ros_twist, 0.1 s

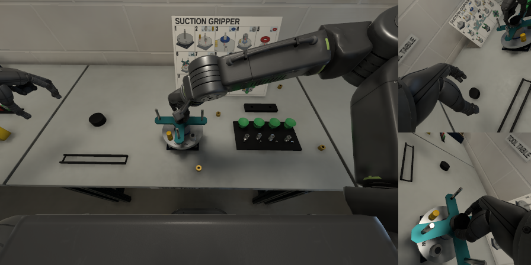R 418 60 132, -1 -1 -100, 71 70 -2, 18, tips 12 18 104, 12 63 105, 6 36 57, -8 34 51, -17 33 47. L 381 400 222, 0 0 -100, -91 42 0, 64, tips 12 -1 105, 20 -78 105, 5 -78 105, -9 -34 56, -18 -33 50. Base. Head 0 57. Camera 123 2 493, 54 0 -84, 0 -100 0

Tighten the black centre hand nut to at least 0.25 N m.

right_twist: {linear: {x: 0.004, y: -0.002, z: 0.004}, angular: {x: -0.01, y: -0.02, z: -0.04}}
right_gripper: {position: 0.004}
right_thumb: {thumb_x: 0.000, thumb_y: 0.000, thumb_z: 0.000}
right_index: {index_x: 0.000, index_y: 0.000, index_z: 0.000}
right_middle: {middle_x: 0.000, middle_y: 0.000, middle_z: 0.000}
right_ring: {ring_x: 0.000, ring_y: 0.000, ring_z: 0.000}
right_little: {little_x: 0.000, little_y: 0.000, little_z: 0.000}
left_twist: {linear: {x: 0.000, y: 0.000, z: 0.000}, angular: {x: 0.00, y: 0.00, z: 0.00}}
left_gripper: {position: 0.065}
left_thumb: {thumb_x: 0.000, thumb_y: 0.000, thumb_z: 0.000}
left_index: {index_x: 0.000, index_y: 0.000, index_z: 0.000}
left_middle: {middle_x: 0.000, middle_y: 0.000, middle_z: 0.000}
left_ring: {ring_x: 0.000, ring_y: 0.000, ring_z: 0.000}
left_little: {little_x: 0.000, little_y: 0.000, little_z: 0.000}
cmd_vel: {linear: {x: 0.000, y: 0.000}, angular: {z: 0.00}}
head: {pan: 0.00, tilt: 0.00}
